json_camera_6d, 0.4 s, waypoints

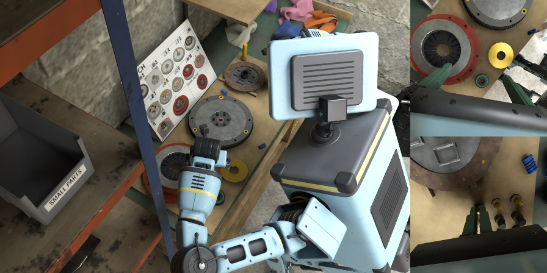R 308 -228 1618, 0 57 82, 54 -69 48, 7. L 12 92 1233, 4 26 96, 99 9 -6, 110. Base. Camera 1237, 0 -57 -82
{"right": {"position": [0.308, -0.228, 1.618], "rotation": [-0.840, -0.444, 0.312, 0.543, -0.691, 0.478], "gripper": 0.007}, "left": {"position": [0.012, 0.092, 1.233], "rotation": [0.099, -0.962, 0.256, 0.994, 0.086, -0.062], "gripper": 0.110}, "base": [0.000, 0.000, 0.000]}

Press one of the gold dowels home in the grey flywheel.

{"right": {"position": [0.308, -0.238, 1.603], "rotation": [-0.840, -0.444, 0.312, 0.543, -0.691, 0.477], "gripper": 0.000}, "left": {"position": [0.013, 0.092, 1.233], "rotation": [0.099, -0.962, 0.256, 0.994, 0.086, -0.062], "gripper": 0.110}, "base": [0.000, 0.000, 0.000]}
